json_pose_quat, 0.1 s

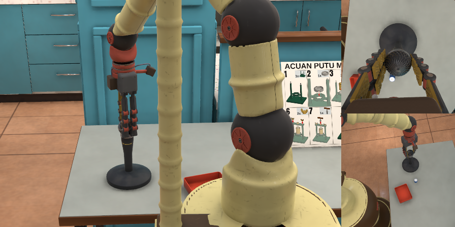R 472 324 182, 0 0 -100, 92 38 0, 50. Camera -925 199 855, 91 -1 -41, -1 -100 0
{"arm": {"position": [0.472, 0.324, 0.182], "rotation": [0.002, -0.556, -0.831, 0.000], "gripper": 0.050}}

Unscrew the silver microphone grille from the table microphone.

{"arm": {"position": [0.474, 0.323, 0.182], "rotation": [0.002, -0.551, -0.834, 0.000], "gripper": 0.044}}
